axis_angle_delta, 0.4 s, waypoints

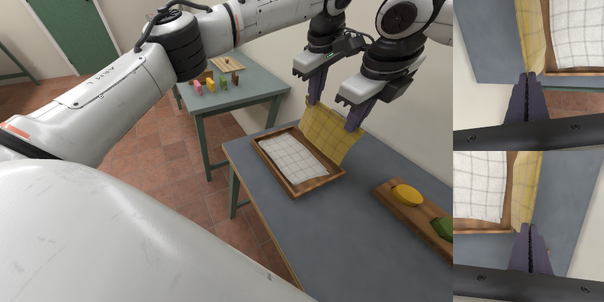R 576 -105 177, 30 -22 -93, 74 -56 37, 2. L 659 5 178, 29 -22 -93, -74 57 -37, 2. Base. Camera 138 38 445, 56 31 -76, 48 -88 0

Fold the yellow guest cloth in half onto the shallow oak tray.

right position: 0.1 -0.2 0.0; rotation: -0.75 -0.12 0.65 0.4; gripper: 0.0
left position: 0.1 0.0 0.0; rotation: 0.35 -0.90 0.27 0.1; gripper: 0.0
base: 0.0 0.0 0.0
